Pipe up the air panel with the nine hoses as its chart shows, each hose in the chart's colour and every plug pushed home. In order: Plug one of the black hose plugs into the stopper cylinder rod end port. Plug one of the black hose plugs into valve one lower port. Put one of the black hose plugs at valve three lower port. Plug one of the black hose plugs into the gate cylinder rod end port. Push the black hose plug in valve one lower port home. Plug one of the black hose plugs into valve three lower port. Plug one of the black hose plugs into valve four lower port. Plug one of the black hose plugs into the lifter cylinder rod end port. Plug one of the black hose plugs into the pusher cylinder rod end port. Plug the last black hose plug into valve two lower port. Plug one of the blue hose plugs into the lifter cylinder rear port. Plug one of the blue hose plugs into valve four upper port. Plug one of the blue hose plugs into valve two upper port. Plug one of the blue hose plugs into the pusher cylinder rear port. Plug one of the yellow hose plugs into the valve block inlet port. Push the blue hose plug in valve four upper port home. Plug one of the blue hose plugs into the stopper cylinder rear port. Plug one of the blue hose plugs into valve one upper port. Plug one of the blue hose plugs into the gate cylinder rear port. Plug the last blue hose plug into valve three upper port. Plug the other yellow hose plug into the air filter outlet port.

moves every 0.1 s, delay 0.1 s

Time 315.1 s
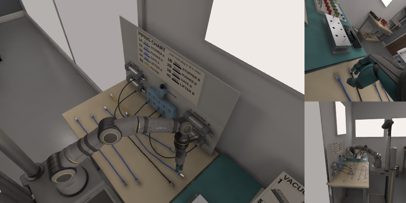C549 R534736360513599509463514408020t513523604i518555605m503556605e460674367

R486516480499523505500
R486516480499523505500
R486517481499522505500
R487517481499521504500
R488519484499518504500
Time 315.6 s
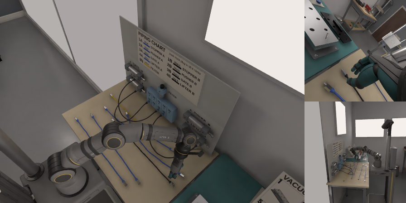C549 R529742353509599505438509422020t513523604i518555605m503556605e463678365

R490520486499515503500
R492521490499510502500
R494521494
R496518496
R498513498
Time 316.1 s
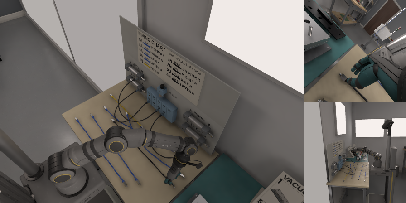C549 R525751348506600503425506434020t513523604i518555605m503556605e465682363

hold
hold
R500501500
hold
hold
hold
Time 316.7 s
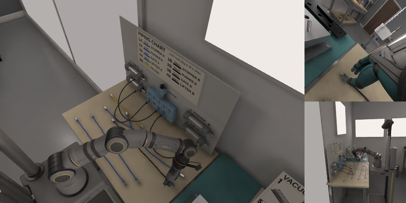C549 R525753348506600503425506434020t513523604i518555605m503556605e466683363

R500502500i500501500
R499506500
R499511500
R499514500
R500514500
R500513500
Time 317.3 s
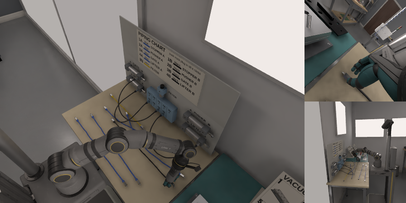C549 R525756348506600503425506434020t513523604i518556605m503556605e466684363

R500511500500501500500
R500510500
R500509500
hold
R500503500
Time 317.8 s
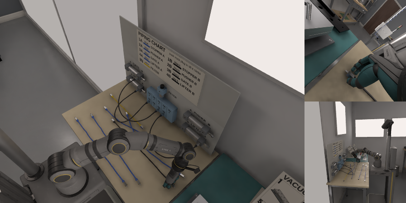C549 R525761348506600503425506434020t513523604i518556605m503556605e467686363

hold
Rt500505500i500495500m500496500
hold
Ri500495500m500496500
Rt500504500i500494500m500496500
Rt500499500i500499500m500496500
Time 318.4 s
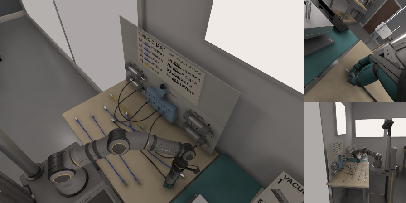C549 R525761347506600502425506434013t513526605i518553606m503552605e467686363

Rt500503499i500497499m500500499
Rt501508497i500494497m500499499
Rt501514496i499491497m500498499
Rt501514496m500497499
hold
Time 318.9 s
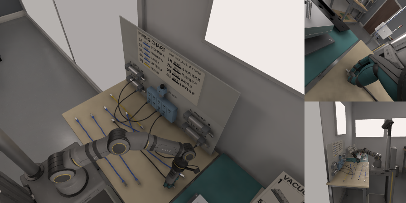C549 R525761348506600502425506434010t513528604i518551605m503551605e467686363

R500501500m500497499
Ri500492497
hold
hold
hold
R501501501
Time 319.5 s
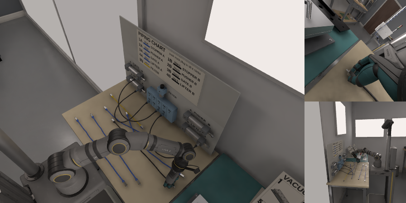C549 R525761348506600503425506434009t512528604i518550605m503551605e467686363

R502500502
R502500502
R502499502
R502498502
R502496501
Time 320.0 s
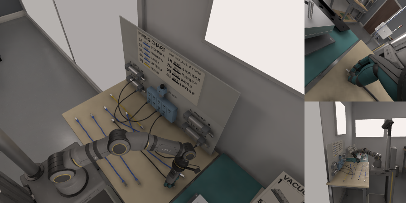C549 R526761348506600503425506434009t512528604i518551605m503551605e467687363

R501494500
R500493500
R500492500
R500491500
R500490500
